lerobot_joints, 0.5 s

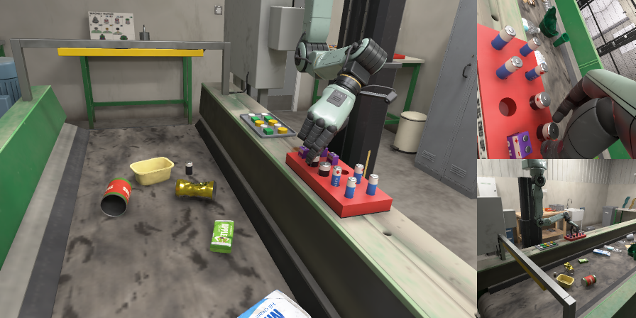R joints -83 -6 111 -37 -85 34, 252 371 261, 21 -22 -95, 77 64 2, 19, tips 20 30 149, 20 83 150, 8 53 87, -13 48 79. Torso joints 827. Base. Camera 681 1051 590, -30 -86 -41, -95 30 5
{"j1.pos": -82.7, "j2.pos": -6.4, "j3.pos": 111.2, "j4.pos": -36.8, "j5.pos": -85.1, "j6.pos": 34.0, "grip.pos": 17, "thumb_x.pos": 19.6, "thumb_y.pos": 29.6, "thumb_z.pos": 148.7, "index_x.pos": 20.1, "index_y.pos": 82.7, "index_z.pos": 150.4, "middle_x.pos": 8.3, "middle_y.pos": 53.3, "middle_z.pos": 86.7, "ring_x.pos": -13.4, "ring_y.pos": 48.2, "ring_z.pos": 79.0, "t1.pos": 826.8, "forward.pos": 0.0, "left.pos": 0.0, "turn_left.pos": 0.0}

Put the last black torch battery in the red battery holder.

{"j1.pos": -82.7, "j2.pos": -5.8, "j3.pos": 114.7, "j4.pos": -36.6, "j5.pos": -88.4, "j6.pos": 31.5, "grip.pos": 16, "thumb_x.pos": 19.7, "thumb_y.pos": 29.3, "thumb_z.pos": 148.7, "index_x.pos": 19.8, "index_y.pos": 82.8, "index_z.pos": 150.4, "middle_x.pos": 7.7, "middle_y.pos": 53.0, "middle_z.pos": 89.0, "ring_x.pos": -13.4, "ring_y.pos": 48.1, "ring_z.pos": 79.8, "t1.pos": 826.8, "forward.pos": 0.0, "left.pos": -0.1, "turn_left.pos": 0.0}
